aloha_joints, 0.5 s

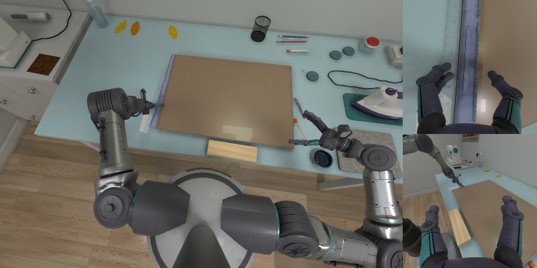R joints 143 111 52 121 -39 -58 30, 277 -239 293, 43 87 -23, 90 -44 5, 83, tips 0 -50 96, 8 49 97, -8 49 97. L joints 103 21 -7 76 90 -31 -11, 440 270 26, 52 -31 -80, -4 -94 34, 48, tips 0 31 96, 8 -30 97, -8 -27 96. Torso joints 305. Camera 36 7 758, 37 5 -93, 14 -99 0
[1.796, 0.364, -0.120, 1.335, 1.568, -0.535, -0.184, 0.58, 0.000, 0.031, 0.096, 0.008, -0.030, 0.097, -0.008, -0.027, 0.096, 2.490, 1.934, 0.910, 2.106, -0.673, -1.018, 0.524, 1.00, 0.000, -0.050, 0.096, 0.008, 0.049, 0.097, -0.008, 0.049, 0.097, 0.305]

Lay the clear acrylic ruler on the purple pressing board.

[1.874, 0.457, -0.098, 1.552, 1.737, -0.507, -0.499, 0.62, 0.000, 0.031, 0.095, 0.008, -0.031, 0.097, -0.008, -0.032, 0.097, 2.490, 1.932, 0.909, 2.106, -0.673, -1.017, 0.524, 1.00, 0.000, -0.050, 0.096, 0.008, 0.049, 0.097, -0.008, 0.049, 0.097, 0.304]
